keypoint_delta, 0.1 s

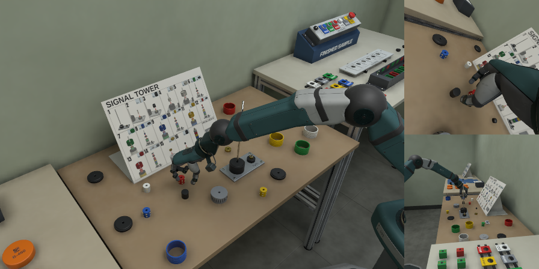R -51 753 749, 0 100 0, -95 0 31, 23, tips 15 21 124, 15 73 126, 7 43 74. Base. Camera 827, 0 61 80, 100 -1 0

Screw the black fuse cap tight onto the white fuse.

R499520496504500500495500502t500500500i500500500m500500500
